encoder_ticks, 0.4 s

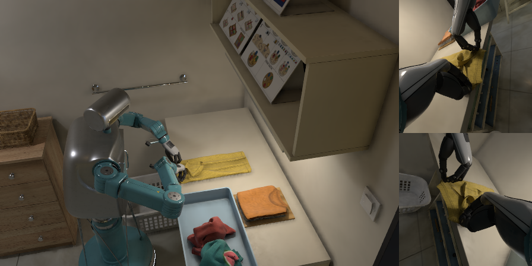R joints 89 33 -97 129 37 -67 66, 426 -18 20, 3 2 -100, 76 64 4, 0, tips 15 46 122, 21 53 124, 4 55 123. L joints 43 48 -45 137 44 -75 23, 415 126 18, 3 -3 -100, -72 70 -4, 0, tips 16 -45 122, 21 -52 124, 4 -57 124. Torso joints 205. Base. Camera 317 -1426 1378, 13 79 -60, 98 -18 -3
3066,2419,946,3518,2468,1280,2800,0,15,46,122,21,53,124,4,55,123,2532,2596,1533,3612,2549,1200,2314,0,16,-45,122,21,-52,124,4,-57,124,205,0,0,2048

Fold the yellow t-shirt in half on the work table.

3073,2419,951,3519,2480,1278,2797,0,16,52,119,20,45,121,4,53,123,2541,2595,1537,3613,2559,1192,2315,0,17,-52,119,20,-46,122,4,-54,123,205,0,0,2048
